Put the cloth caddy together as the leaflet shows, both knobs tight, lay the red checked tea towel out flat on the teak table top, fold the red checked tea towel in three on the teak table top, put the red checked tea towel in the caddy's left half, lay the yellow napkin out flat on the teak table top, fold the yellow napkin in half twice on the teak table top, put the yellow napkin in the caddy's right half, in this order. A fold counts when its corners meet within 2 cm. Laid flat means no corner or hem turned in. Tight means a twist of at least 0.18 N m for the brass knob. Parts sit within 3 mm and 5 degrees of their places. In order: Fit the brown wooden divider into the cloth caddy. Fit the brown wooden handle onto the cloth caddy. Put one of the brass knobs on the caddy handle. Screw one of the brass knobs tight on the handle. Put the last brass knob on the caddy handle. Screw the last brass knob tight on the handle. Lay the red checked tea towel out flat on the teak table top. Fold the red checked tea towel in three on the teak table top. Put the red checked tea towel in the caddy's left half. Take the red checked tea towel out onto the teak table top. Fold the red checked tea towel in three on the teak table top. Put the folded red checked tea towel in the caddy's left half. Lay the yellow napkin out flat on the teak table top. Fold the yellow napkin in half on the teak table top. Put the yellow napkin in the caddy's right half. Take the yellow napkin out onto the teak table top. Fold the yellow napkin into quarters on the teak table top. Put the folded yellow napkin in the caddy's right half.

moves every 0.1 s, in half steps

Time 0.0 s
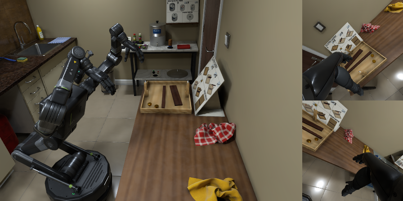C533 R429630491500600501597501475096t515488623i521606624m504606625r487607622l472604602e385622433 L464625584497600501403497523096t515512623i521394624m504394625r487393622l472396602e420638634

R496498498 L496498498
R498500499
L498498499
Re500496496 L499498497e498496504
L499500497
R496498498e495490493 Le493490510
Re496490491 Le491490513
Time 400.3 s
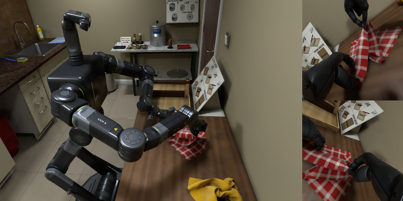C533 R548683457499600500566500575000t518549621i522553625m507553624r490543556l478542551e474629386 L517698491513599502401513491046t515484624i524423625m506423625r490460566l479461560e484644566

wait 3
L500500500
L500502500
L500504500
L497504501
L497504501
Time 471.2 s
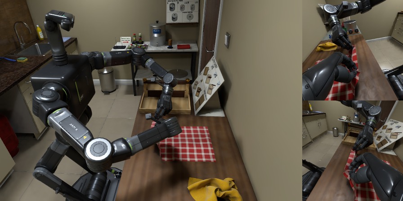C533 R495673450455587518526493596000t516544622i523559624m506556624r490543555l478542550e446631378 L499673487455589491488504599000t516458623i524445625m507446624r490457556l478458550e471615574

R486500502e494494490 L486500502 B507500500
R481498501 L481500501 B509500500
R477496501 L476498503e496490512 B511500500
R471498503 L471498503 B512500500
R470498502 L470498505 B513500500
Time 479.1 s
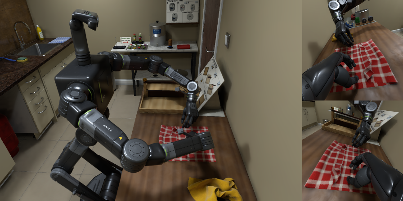C533 R535690443468593517531494595030t515525624i523569626m506569625r490540566l479539560e476635379 L539690488467594491482504598030t515475624i524431625m506431625r490460566l479461559e498627569

R515464492491502470500 L516462504505498469500
R509468496491500475500 L510468503505498473500
R504482497494500486500 L504482502
R500492500498500495500 L499492502501498494500
hold
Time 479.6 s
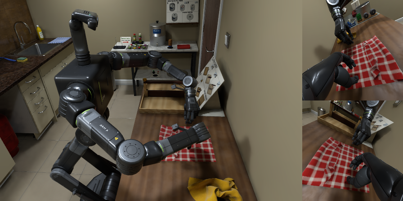C533 R539684441484598511531494595030t515525624i523569626m506569625r490540566l479539560e473631374 L543684489484599493481504598030t515475624i524431625m506431625r490460566l479461559e496621574

hold
hold
R491496500499506497500t500499500i500501500m500501500 L491496500501496498500t500501500i500499500m500499500
R485496499500512496500t500498500i500502500m500502500 L487494500500490496500t500503500i500497500m500497500
R476494499498518495500t500497500i500503500m500503500 L480492499501484494500
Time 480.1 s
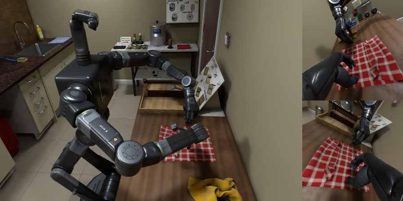C533 R538684441486598512535494594031t515524624i523570626m506570625r490540566l479539560e472631372 L542684489486599493478504597032t515476624i524430625m506430625r490460566l479461559e496620575

R470494500499524493500i500502500m500502500 L474492498499478493500t500503500
R468492501498528490500t500496500i500504500m500504500 L468494497500474491500t500504500i500497500m500497500
R468494501499530488500t500498500i500502500m500502500e460482459 L465494498501472489500t500503500
R467494503499532488500t500495500i500505500m500505500 L466496496501470489500t500505500i500495500m500495500
R469496504498532490500t500498500i500501500m500502500 L467496494499470488500t500502500i500498500m500498500
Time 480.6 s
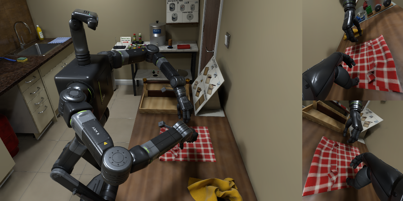C533 R531683441497599512555491583040t514520624i523575626m506575626r490540566l479539560e462628362 L535682489496600492458506590041t515481624i524425625m506425625r490460566l479461559e492613582

R470498505498532490500t501494500i500505500m500505500 L467498494498470490500t500505500i500495500m500495500
R474498507498532490500t501498500i500501500m500501500 L469496495498470490500t500502500i500498500m500498500
R476498508499532488500t500494500i500506500m500506500 L473498495499470488500t500506500i500494500m500494500e486530513
R478500507499534488500t500498500i500502500m500501500 L477498497499468488500t500502500i500498500m500498500
R479502505502534488500t500493500i500506500m500506500 L477502497495468488500t500506500i500494500m500494500
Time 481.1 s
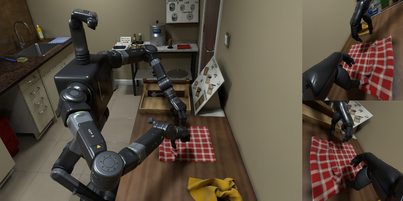C533 R525683442510599510575486565052t515514624i523580626m506581626r490540566l479539560e456629358 L529682488507599491437511577053t515487624i524419625m507419625r490460566l479461559e489616585

R481508506506532489500t500498500i500501500m500501500 L479508498492470489500t500502500i500499500m500499500
R483512507506532489500t500494500i500506500m500506500 L480514499491470491500t501506500i500494500m500494500
R484516510506532488500t500498500i500502500m500502500 L480518499491470491500t501502500i500499500m500498500
R486520509506532488500t500494500i500506500m500506500 L483524498491472491500t500506500i500494500m500494500
R490526506506528489500 L486528497494476490500t500504500
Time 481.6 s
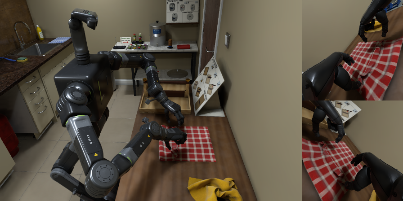C533 R522686444522597511588475541063t515508624i523586626m506586626r490540566l479539560e450641360 L524686487518598487421522557064t515492624i524414626m507414625r490460566l479461559e485631586

R493532505503518495500e491536513 L491532500497486494500i500497500m500497500e493536492
R493538505 L494534499
R496536503 L497534501
R499528502 L498526499
R500516500 L498516499
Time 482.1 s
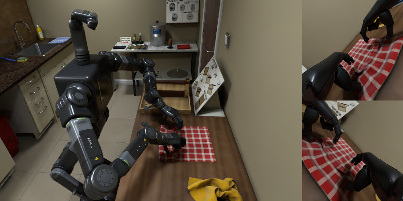C533 R521695444525596511590473534069t515505624i523589626m506589626r490540566l479539560e448647362 L523694487521597487418525552070t515495624i524411626m507411625r490460566l479461559e483638584

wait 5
R500498500
hold
R500498500
hold
hold
R500500504 L500500500
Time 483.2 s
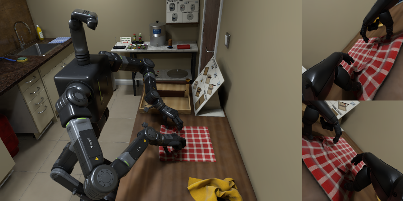C533 R521696444525596511590473534069t515505624i523589626m506589626r490540566l479539560e447648362 L523695487521597487418525552070t515495624i524411626m507411625r490460566l479461559e483638584

R503500508 L504500497
R504500513 L505500494
R504500518 L508500493
R503500520 L509502491
R503500520 L509502491
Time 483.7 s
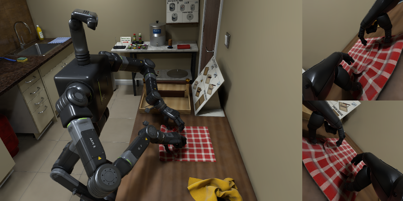C533 R522696448525596511590473534069t515505624i523589626m506589626r490540566l479539560e450650365 L525696485521597487418525552070t515495624i524411626m507411625r490460566l479461559e484639583

R504500518 L509500491
R503500520501500498500 L508500493
R503498515 L505500494
R501498512 L502500496
L501500498
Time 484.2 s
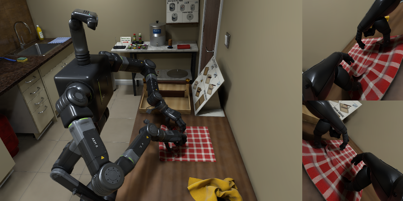C533 R523696452526596511590472534069t515505624i523589626m506589626r490540566l479539560e452652368 L527696484521597487418525552070t515495624i524411626m507411625r490460566l479461559e485639581

hold
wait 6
R502500501 L502498501
R506502501 L504498500
R511504501 L510498498
R513504500 L513500498
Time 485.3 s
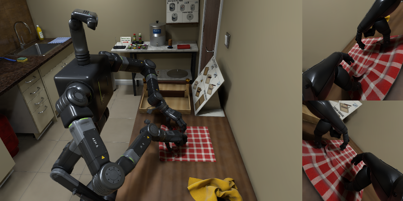C533 R525697452526596511590472534069t515505624i523589626m506589626r490540566l479539560e452652369 L528696484521597487418524552070t515495624i524411626m507411625r490460566l479461559e485639580

R516502499 L517500498
R519500499 L517498498
R520498497 L519498499e509492496
R519498494e513490500 L518498500
R519496494 L518498500
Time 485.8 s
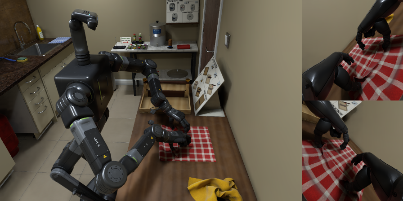C533 R529698452526596511590472534069t515505624i523589626m506589626r490540566l479539560e455652370 L533697483521597487418524552070t515495624i524411626m507411625r490460566l479461559e487638579

R519496494 L518498500
R518498496 L518496500
R519498494 L517496502
R520498492 L518496505
R518496491 L516498504
